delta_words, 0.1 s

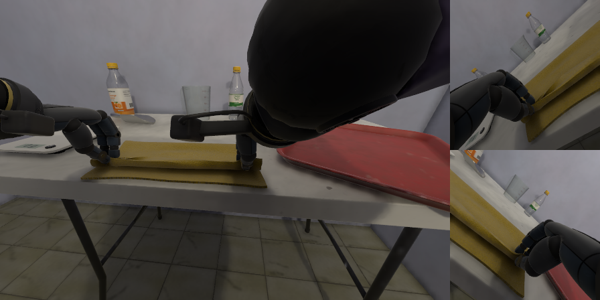R 38 122 239, 1 94 33, 5 -33 94, 0, tips 17 26 105, 26 41 106, 7 41 106. L -223 121 255, 0 95 33, -5 33 -94, 0, tips 17 -30 106, 26 -43 108, 7 -43 108. Head 6 24. Camera 158, 0 41 91, 100 0 0

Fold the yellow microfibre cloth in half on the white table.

R up 2 near 4 tipnear 8 open 47t500479500i500534501m500532501 L up 2 near 4 tipnear 8 open 32t500518500i500477499m500477499
